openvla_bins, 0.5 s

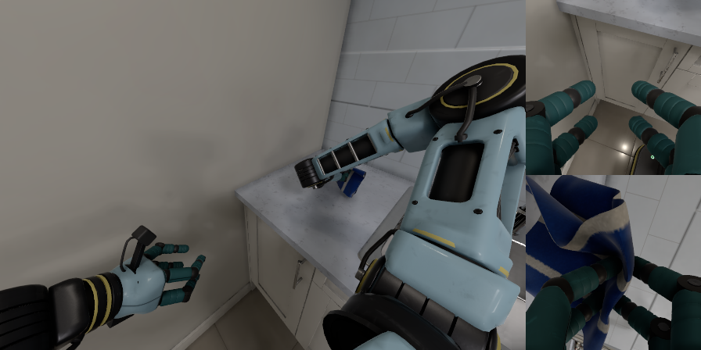R 287 -37 621, 73 -14 67, 1 -97 -22, 1, tips 18 0 129, 19 17 130, -19 2 129, -19 -15 129. L -151 179 353, 39 15 91, 87 27 -41, 30, tips 19 23 131, 19 -23 131, -19 -23 131, -19 23 131. Camera 453, 0 -84 -55

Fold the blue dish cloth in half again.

129 128 128 128 128 128 0 128 128 128 128 128 128 128 128 128 128 128 128 128 128 128 128 128 128 68 128 128 128 128 128 128 128 128 128 128 128 128
